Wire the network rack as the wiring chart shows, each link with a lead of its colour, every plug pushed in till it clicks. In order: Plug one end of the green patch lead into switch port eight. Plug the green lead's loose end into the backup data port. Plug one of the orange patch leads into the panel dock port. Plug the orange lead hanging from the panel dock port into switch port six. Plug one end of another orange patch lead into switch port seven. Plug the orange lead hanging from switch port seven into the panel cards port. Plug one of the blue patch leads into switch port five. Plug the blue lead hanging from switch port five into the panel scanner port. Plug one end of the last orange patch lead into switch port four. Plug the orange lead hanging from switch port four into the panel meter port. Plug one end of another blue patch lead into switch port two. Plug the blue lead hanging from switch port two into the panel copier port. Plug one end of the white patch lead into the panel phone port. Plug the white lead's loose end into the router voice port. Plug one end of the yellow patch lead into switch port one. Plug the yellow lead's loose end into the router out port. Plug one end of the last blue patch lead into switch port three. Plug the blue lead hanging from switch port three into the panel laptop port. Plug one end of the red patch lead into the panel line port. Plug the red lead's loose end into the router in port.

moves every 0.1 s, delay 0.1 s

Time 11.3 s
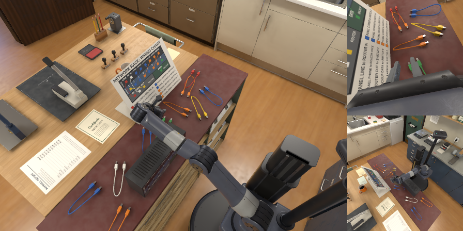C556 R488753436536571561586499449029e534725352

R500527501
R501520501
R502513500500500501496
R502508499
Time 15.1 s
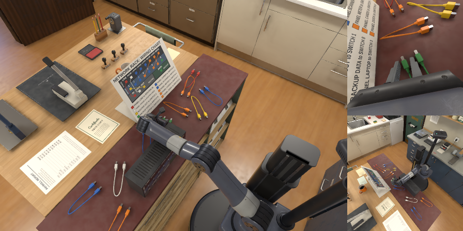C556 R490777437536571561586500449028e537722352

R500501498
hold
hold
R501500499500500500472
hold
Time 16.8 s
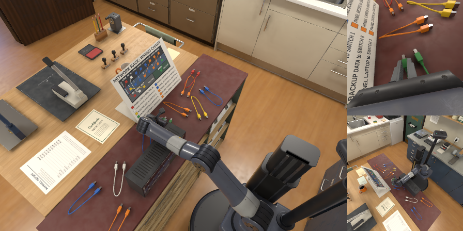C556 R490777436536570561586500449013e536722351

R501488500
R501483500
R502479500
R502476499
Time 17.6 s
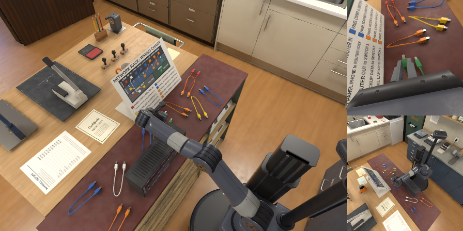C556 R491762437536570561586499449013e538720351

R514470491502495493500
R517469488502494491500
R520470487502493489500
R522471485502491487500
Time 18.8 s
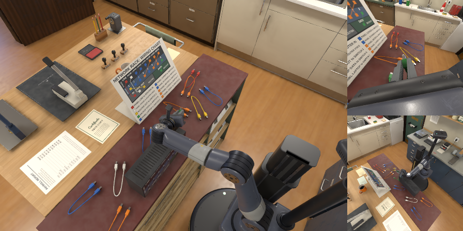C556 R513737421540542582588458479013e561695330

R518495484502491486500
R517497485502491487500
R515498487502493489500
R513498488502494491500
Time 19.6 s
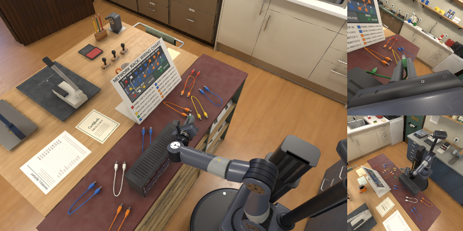C556 R525734411531526591575434493013e575688319

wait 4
R500500500
hold
hold
hold
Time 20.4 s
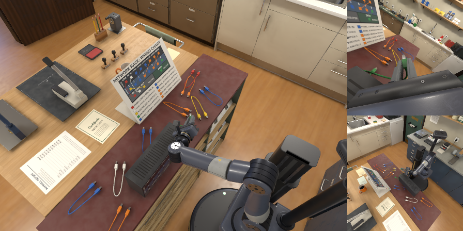C556 R525734411531525592574433493013e575688319

R502497499500500499500
R503494498
R504490497501499499500
R504486497501498498500
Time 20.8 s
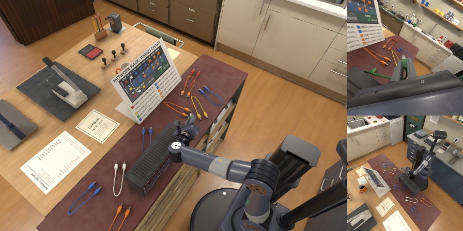C556 R526732411531525592574433493013e576687319

R507480496
R509475495500499498500
R510471494501498497500
R510468494501497496500
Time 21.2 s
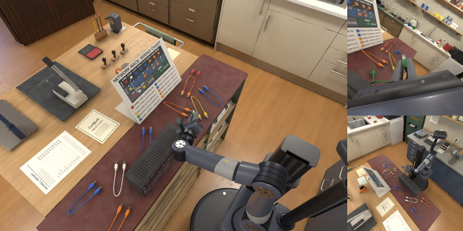C556 R529723409530523593572430495013e582686316

R511468495501498496500
R511469496501498497500
R511472495501498496500
R512475493501497496500
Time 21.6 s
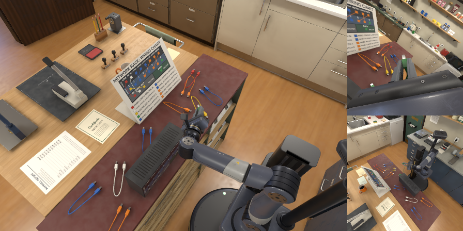C556 R533710407527521594568427496013e590685312

R512480490502496495500
R513486487502496494500
R513492484501496494500
R514496482501496494500
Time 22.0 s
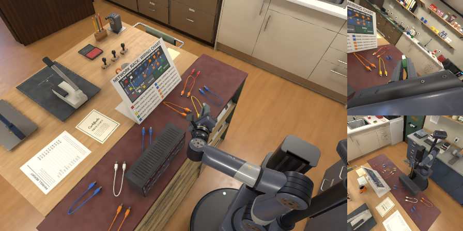C556 R539702402523516596562422498013e598684307

R514500481501495493500
R514503481502495492500
R513507483502495492500
R510510486501495492500
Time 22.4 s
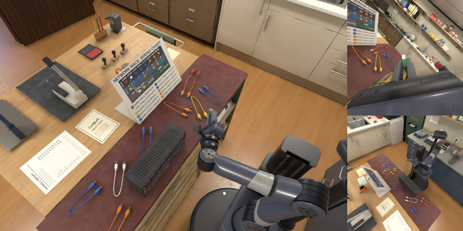C556 R545703394518512598553415500013e609686302

R505514488501495492500
R500519489502494492500
R496524490502494491500
R495526492502494491500
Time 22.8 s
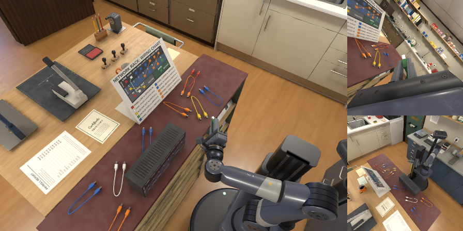C556 R547710389511507599542409502013e616687300

R492529492502494491500
R490529493501494491500
R490530493501494491500
R491530494502494491500
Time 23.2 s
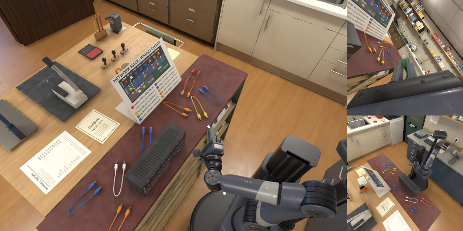C556 R543722386502504600529404503013e616687301

R490530494502493491500
R490531494502493491500
R490532494502494491500
R490530493501494492500
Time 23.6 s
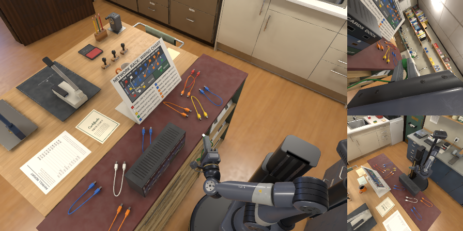C556 R540736383493500600516401502013e610686304

R490528493501494492500
R492525493501495492500
R493522494501496493500
R494516496501497495500
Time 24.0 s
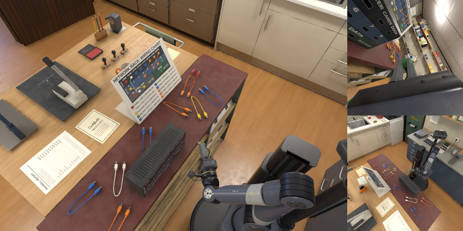C556 R536747380485500599504400501013e600685307

R496511497501497497500
R499507498
R500503499500499499500
hold
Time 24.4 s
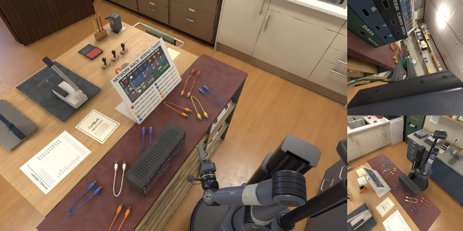C556 R535752379482499598500400499013e594684309

hold
hold
hold
hold
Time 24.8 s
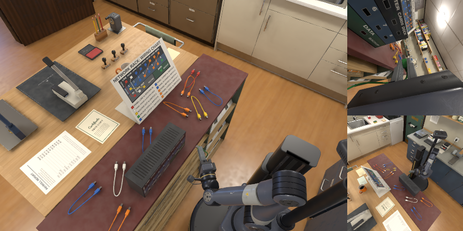C556 R535752379481500598499400500013e594684309

hold
hold
hold
hold
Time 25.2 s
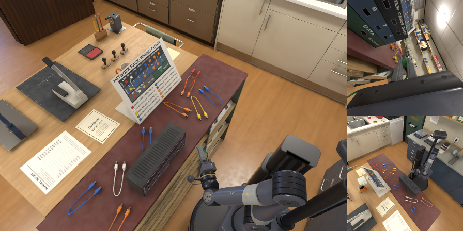C556 R535752379481500598499400500013e594684309

hold
hold
hold
hold
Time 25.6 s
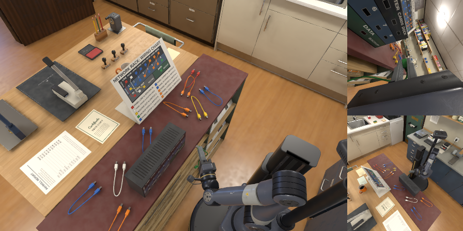C556 R534752379481500598499400500013e594684309

hold
hold
hold
hold
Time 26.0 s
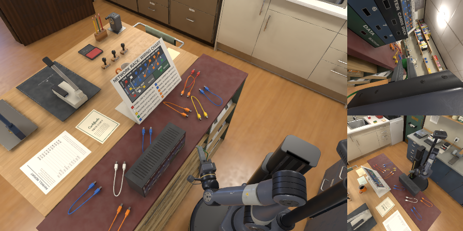C556 R535752379481500598499400500013e594684309

hold
hold
hold
hold
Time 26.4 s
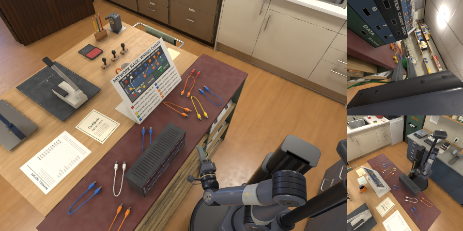C556 R535752379481500598499400500013e594684309

hold
hold
hold
hold
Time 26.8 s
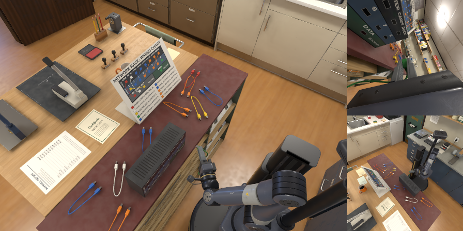C556 R534752379481500598499400500013e594684309

hold
hold
hold
hold
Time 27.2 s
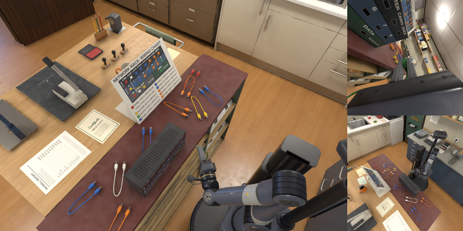C556 R535752379481500598499400500013e594684309

hold
hold
hold
hold
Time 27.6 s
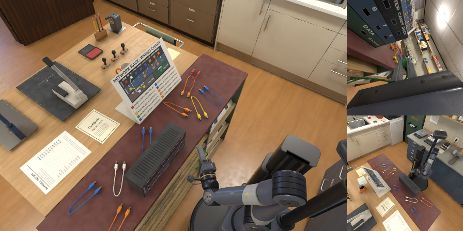C556 R534752379481500598499400500013e594684309

hold
hold
hold
hold
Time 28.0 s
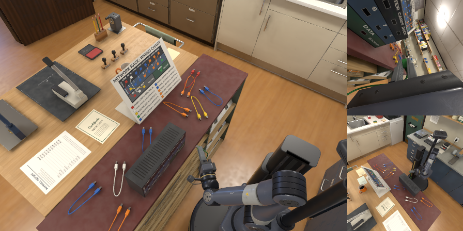C556 R535752379481500598499400500013e594684309

hold
hold
hold
hold
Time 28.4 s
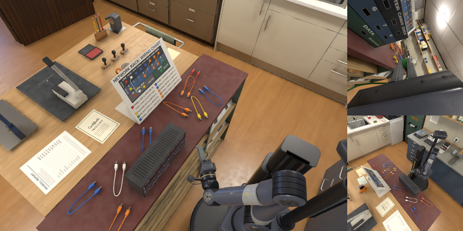C556 R535752379481500598499400500013e594684309

hold
hold
hold
hold
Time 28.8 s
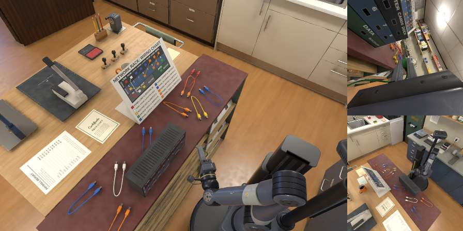C556 R535752379481500598499400500013e594684309

hold
hold
hold
hold
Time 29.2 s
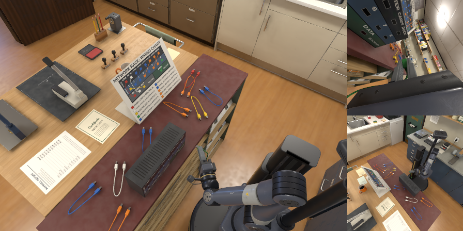C556 R535752379481500598499400500013e594684309

hold
hold
hold
hold
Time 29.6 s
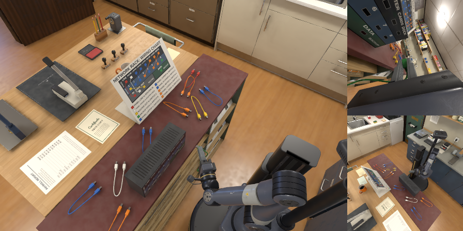C556 R534752379481500598499400500013e594684309

hold
hold
hold
hold
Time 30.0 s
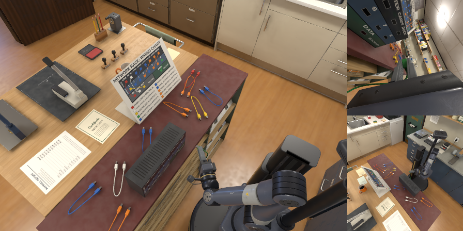C556 R535752379481500598499400500013e594684309

hold
hold
R498502501
R495504501
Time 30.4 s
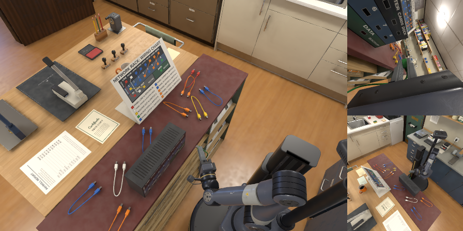C556 R534752379481500598500400500013e594684309

R490509503500501500500
R486513504
R483516506
R483516507
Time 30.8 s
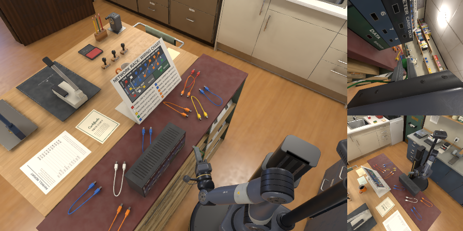C556 R530756381482500598500400500013e586685311

R484514507
R486511506
R488507506
R490503506499500501500
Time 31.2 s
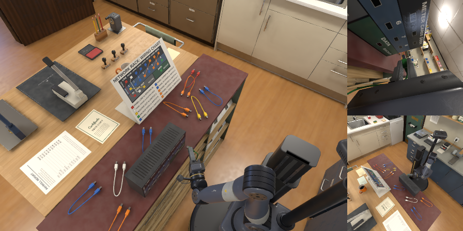C556 R523762384482500598500400500013e573688315

R491501505
R493500504500500500500
R495500503
R497500502
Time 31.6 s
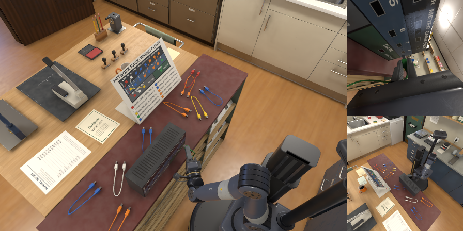C556 R520763386483500598500400500013e570689316

R499500501
hold
hold
hold
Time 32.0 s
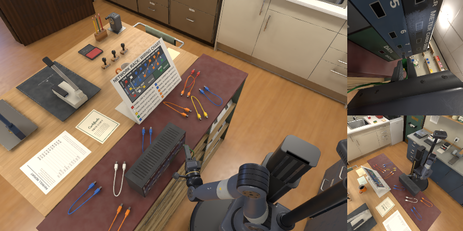C556 R519763386482500598500400500013e569689316

hold
hold
R500500500
hold
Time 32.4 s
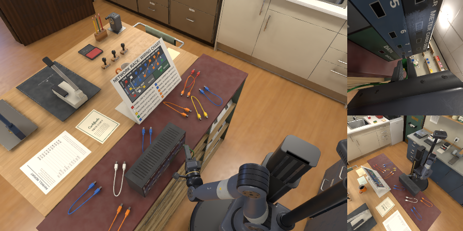C556 R519763386482500598500400500013e569689316

hold
hold
hold
hold
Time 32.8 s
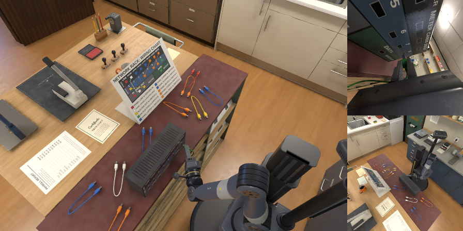C556 R519763386482500598500400500013e569689316

hold
hold
hold
hold
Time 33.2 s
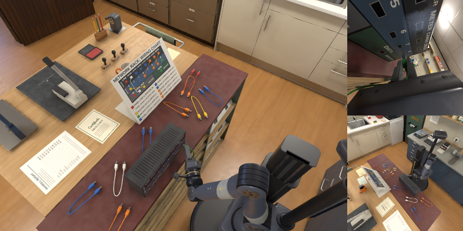C556 R519763386482500598500400500013e569689316

hold
hold
hold
hold
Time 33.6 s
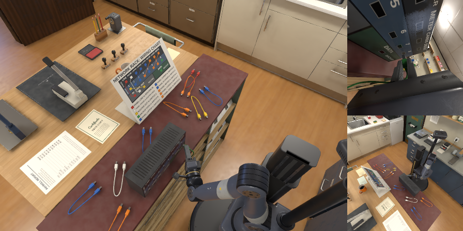C556 R519763386482500598500400500013e569689316

hold
hold
hold
hold
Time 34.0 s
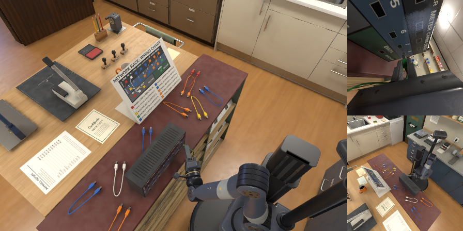C556 R519763386482500598500400500013e569689316

hold
hold
hold
hold
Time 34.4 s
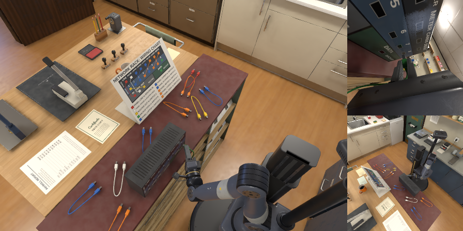C556 R519763386482500598500400500013e569689316

hold
hold
hold
hold
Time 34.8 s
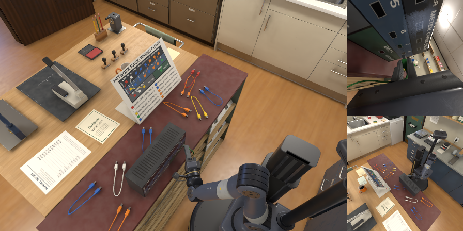C556 R519763386482500598500400500013e569689316

hold
hold
hold
hold
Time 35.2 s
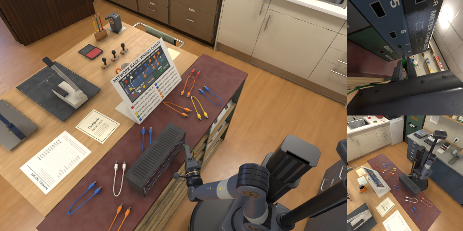C556 R519763386482500598500400500013e569689316

hold
hold
hold
hold
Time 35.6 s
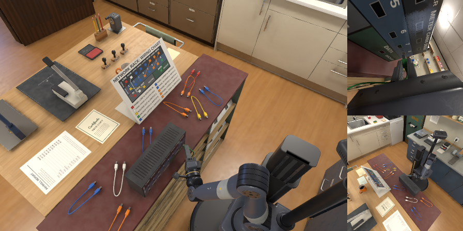C556 R519763386482500598500400500013e569689316

hold
hold
hold
hold
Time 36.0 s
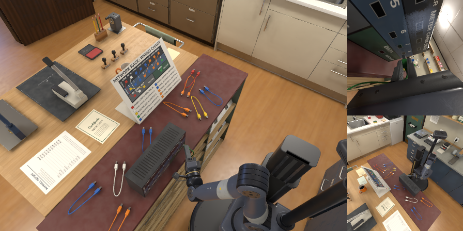C556 R519763386482500598500400500013e569689316

hold
hold
hold
hold
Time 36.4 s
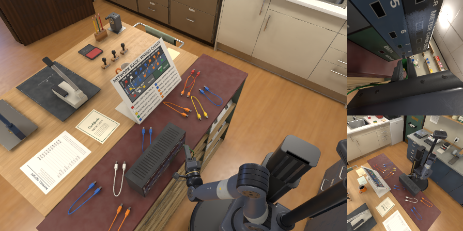C556 R519763386482500598500400500013e569689316

hold
hold
hold
hold
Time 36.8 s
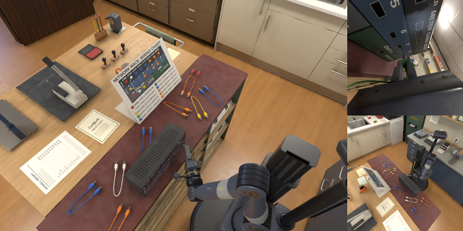C556 R519763386482500598500400500013e569689316

hold
hold
hold
hold
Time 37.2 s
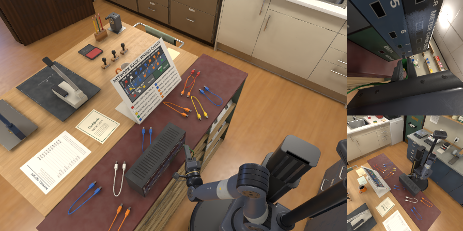C556 R519763386482500598500400500013e569689316

hold
hold
hold
hold
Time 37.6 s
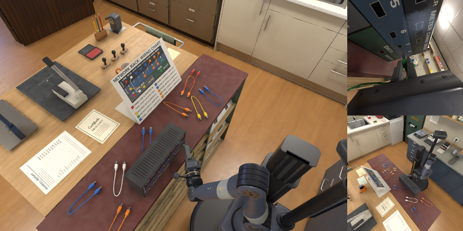C556 R519763386482500598500400500013e569689316

hold
hold
hold
hold
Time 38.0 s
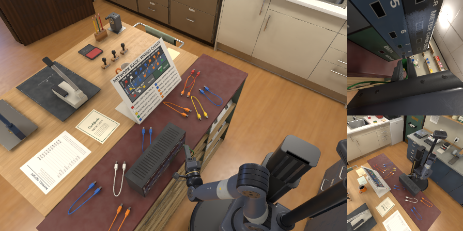C556 R519763386482500598500400500013e569689316

hold
hold
hold
hold
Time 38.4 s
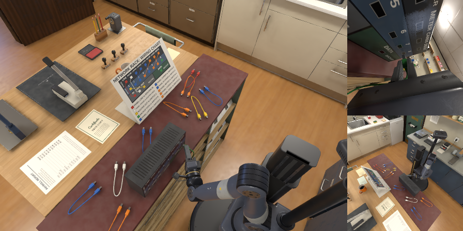C556 R519763386482500598500400500013e569689316

hold
hold
hold
hold
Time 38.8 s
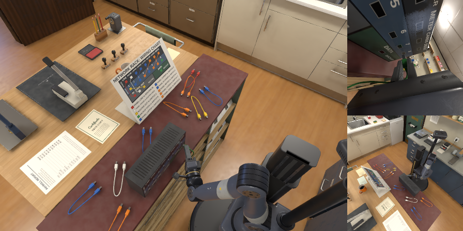C556 R519763386482500598500400500013e569689316

hold
hold
hold
hold
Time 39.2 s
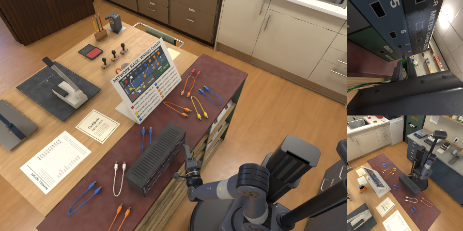C556 R519763386482500598500400500013e569689316

hold
hold
hold
hold
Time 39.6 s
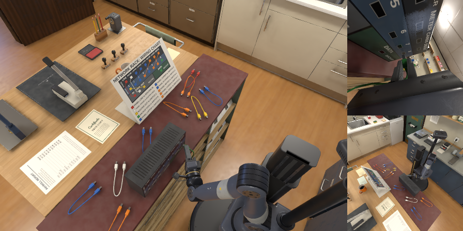C556 R519763386482500598500400500013e569689316

hold
hold
hold
hold
